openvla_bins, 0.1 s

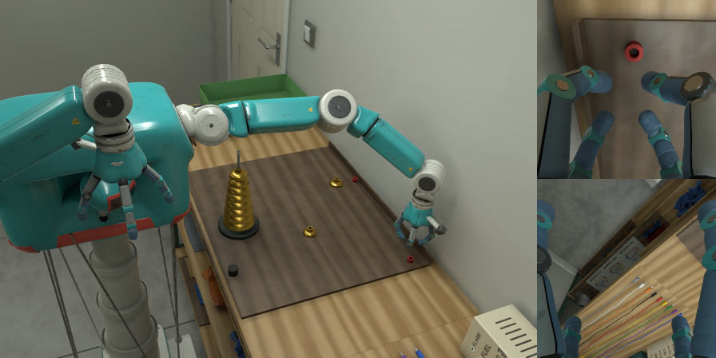R -244 46 840, -4 80 60, 94 -18 30, 126, tips 0 -73 123, 72 0 123, 0 72 123, -72 0 123. L 399 166 1355, -3 80 60, -40 54 -75, 36, tips 0 25 123, 24 0 123, 0 -24 123, -24 0 123. Base. Camera 998, 3 -80 -60

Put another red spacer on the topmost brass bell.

128 128 128 128 128 128 255 128 128 128 128 128 128 128 128 128 128 128 128 128 128 128 128 128 128 72 128 128 128 128 128 128 128 128 128 128 128 128 131 128 128
